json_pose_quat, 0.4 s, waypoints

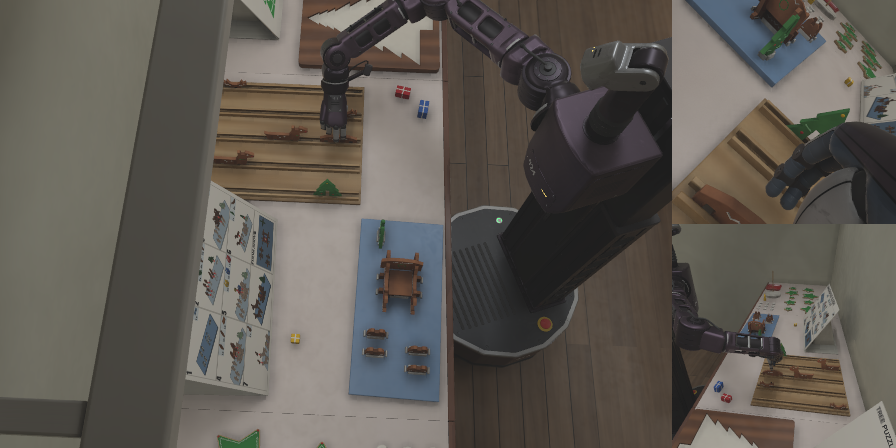R 446 -342 69, 0 1 -100, 32 95 1, 19, tips 13 24 105, 20 55 105, 5 55 105, -8 33 56, -18 32 50. Base. Camera 705 425 1485, -12 -35 -93, -95 30 0
{"arm": {"position": [0.446, -0.342, 0.069], "rotation": [0.002, 0.162, 0.987, 0.006], "gripper": 0.019, "thumb": [0.013, 0.024, 0.105], "index": [0.020, 0.055, 0.105], "middle": [0.005, 0.055, 0.105], "ring": [-0.008, 0.033, 0.056], "little": [-0.018, 0.032, 0.050]}, "base": [0.000, 0.000, 0.000]}

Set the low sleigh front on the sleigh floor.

{"arm": {"position": [0.449, -0.343, 0.041], "rotation": [0.001, 0.162, 0.987, 0.005], "index": [0.020, 0.054, 0.105], "middle": [0.005, 0.056, 0.105], "ring": [-0.008, 0.034, 0.055], "little": [-0.018, 0.032, 0.049]}}
